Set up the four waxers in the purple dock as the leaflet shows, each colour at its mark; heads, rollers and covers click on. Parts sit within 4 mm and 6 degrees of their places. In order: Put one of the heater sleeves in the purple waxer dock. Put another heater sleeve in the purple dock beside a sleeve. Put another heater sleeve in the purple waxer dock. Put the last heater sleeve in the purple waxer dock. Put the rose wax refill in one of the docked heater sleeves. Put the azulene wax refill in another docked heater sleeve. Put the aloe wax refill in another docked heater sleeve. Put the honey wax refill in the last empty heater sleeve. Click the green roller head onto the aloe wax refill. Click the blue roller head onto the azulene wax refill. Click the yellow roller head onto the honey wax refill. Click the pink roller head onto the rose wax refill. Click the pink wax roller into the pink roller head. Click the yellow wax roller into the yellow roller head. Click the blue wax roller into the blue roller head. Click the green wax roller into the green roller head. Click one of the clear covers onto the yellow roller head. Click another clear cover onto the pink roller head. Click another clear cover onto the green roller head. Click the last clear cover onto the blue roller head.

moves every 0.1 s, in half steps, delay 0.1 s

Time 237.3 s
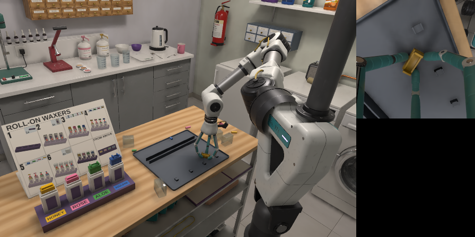C529 R547697510500600500474500403029t500479700i518511699m483510700e608562529

Rt500499500i496497500m500500499
Ri495497500
R500500497i495497500
Rt500502499i499499499m501499500
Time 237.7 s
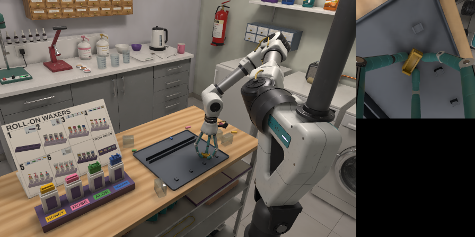C529 R547697510500600500474500403026t500478700i515509700m484510699e608562529

Rt500507498i495496497m506496498
Rt500511497i490493496m511493497
Rt500511497i489492496m511493496
Rm508494497
Ri493491497m504495498
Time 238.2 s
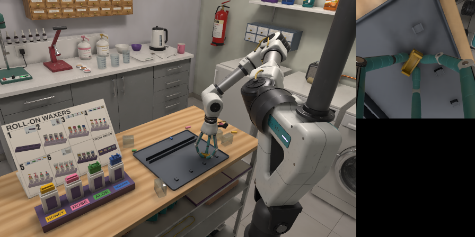C529 R547697510500600500474500403019t500480699i511509699m489508698e608562529

Ri494491497m503494499
Ri494490497
hold
hold
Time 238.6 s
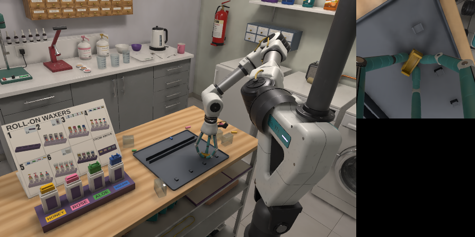C529 R547697510500600500474500403019t500480699i510508699m489508698e608562529

Ri495490497m504494498
hold
hold
R500476497
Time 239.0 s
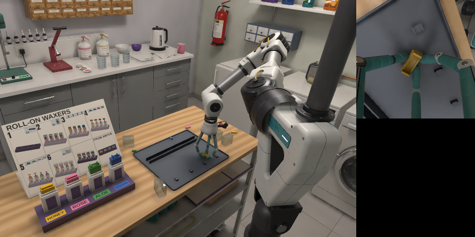C529 R547697510500600500474500403019t500480699i511508699m489508698e608562529

R497452494500498500500i495489497m502493498e526484486
R487424488500494500500e530478481
R472410477500490500500e522478485
R452406467501484499500e500486494
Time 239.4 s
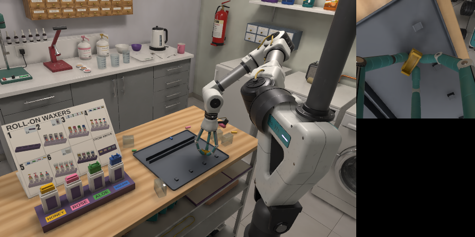C529 R546690510500600500476500403019t500479699i511507699m489507698e612560527

R436410458501480499500e478498507
R425414451500476500500e461510519
R419418449500476500500e446516527
R415432445500472500500e427526534
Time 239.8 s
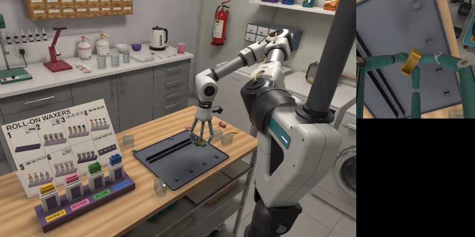C529 R536674504500600501487501401019t500479699i511507699m489507698e610558527

R411446441500468500500i496490497m501493499e406536536
R406460434500464500500e391546537
R404468430501462501500e379554533
R403474429501460501500
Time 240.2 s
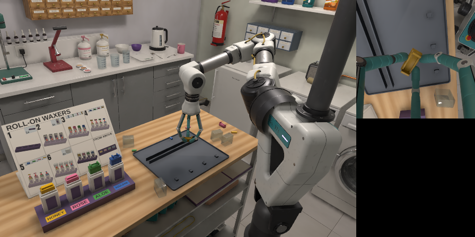C529 R520663494500600501507501400019t500479699i511507699m489507698e594564534

R400474432501460501500
R401476430501460501500
R403476429501460501500
R403476429501460501500
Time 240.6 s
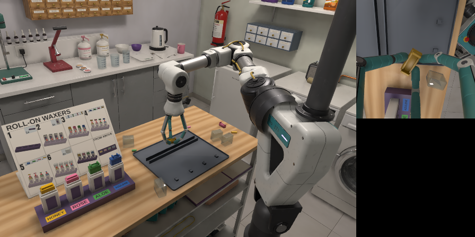C529 R502659482500600502531502405019t500479699i511507698m488507698e569576537

R404474427501460501500
R404474427502460504500
R406476428502462504500
R403480429500470503500
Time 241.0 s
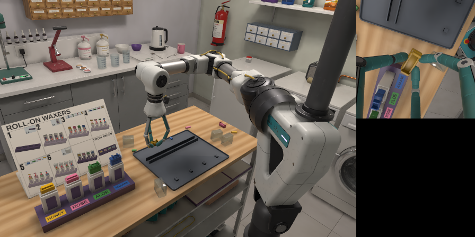C529 R483655469499600502554502416019t500479699i511507698m488507698e544587533

R403486429501480501500
R403492429501490501500e398526437
R404496427e406518434
R404498427
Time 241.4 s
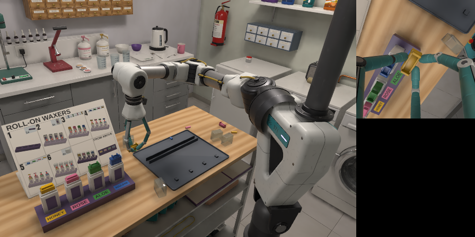C529 R465652456498600502566503425019t500479699i511507698m488507698e522594522

R404498427
R403498429
R401498430
R401496427
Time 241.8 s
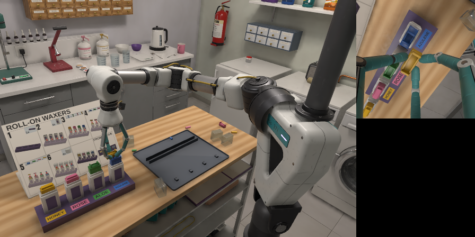C529 R447653444498600502566503425019t500479699i511507698m488507698e505597507

R401498427
R403498426
R404498427i496491498m501493499
R406498428
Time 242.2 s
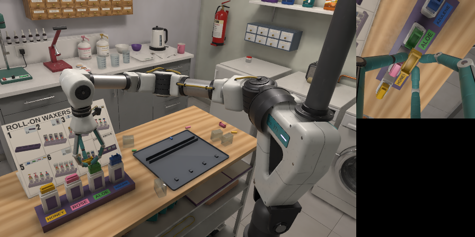C529 R428653431498600502566503425019t500479699i511507698m488507698e492597490

R406502431
R415510436
R425520443
R444526458
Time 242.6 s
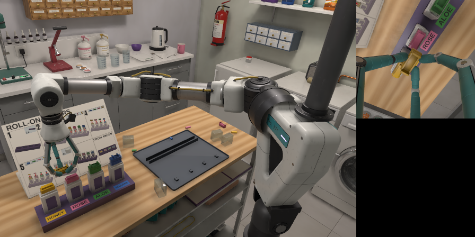C529 R411654418499600502566503425019t500479699i511507699m488506698e483594470

R459528471
R475524483
R487516488
R495510493
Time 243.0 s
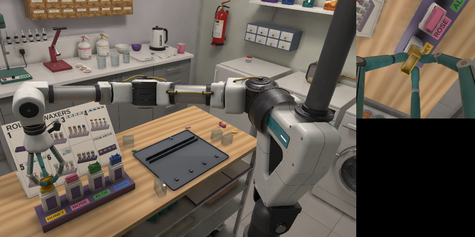C529 R402659412498600502566503425019t500479699i511507699m488506698e480593457

hold
R501500499
hold
hold
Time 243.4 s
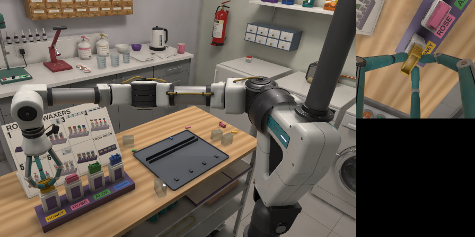C529 R400660412497600502566503425019t500479699i511507699m488506698e479593456

hold
hold
hold
R507498498
R508496500
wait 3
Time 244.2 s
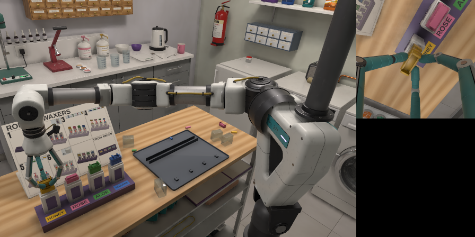C529 R401660412497600502566504425019t500479699i511507699m488506698e480594457

hold
R504498496
R506500497502500504500
hold
R506500500503500506500
R504500498
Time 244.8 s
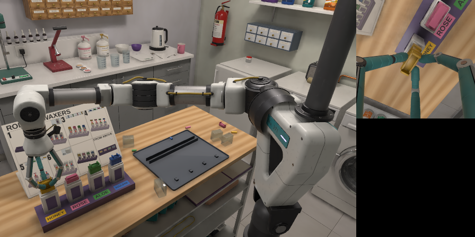C529 R401661412496600503566505425019t500479699i511507699m488506698e480594458

R504502498
R503502500
R503502500
R503502500
